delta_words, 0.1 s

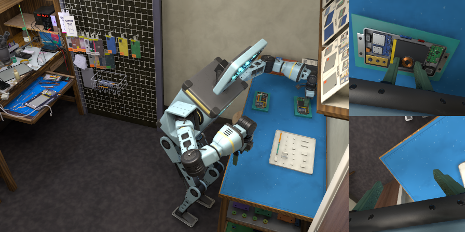R 338 1272 1188, 0 100 0, 61 0 79, 110. L 893 1437 1831, 0 100 0, 23 0 97, 32. Base. Camera 2329, 0 65 76, 100 0 0

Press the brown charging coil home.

R right 0 L down 2 tipaway 0
